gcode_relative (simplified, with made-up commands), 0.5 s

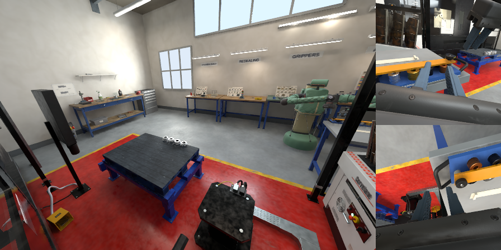R 797 14 931, 50 0 -87, 0 100 0, 32. L 719 177 901, 91 -42 7, -40 -89 -20, 31. Base. Camera 3161 -717 1537, -77 -50 -39, -53 85 -5

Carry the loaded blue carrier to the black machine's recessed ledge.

T1 G91 G1 X0.0 Y-0.1 Z0.1
T2 G91 G1 X5.1 Y71.2 Z-29.4 A-7.7 B6.9 C19.4 S30.9
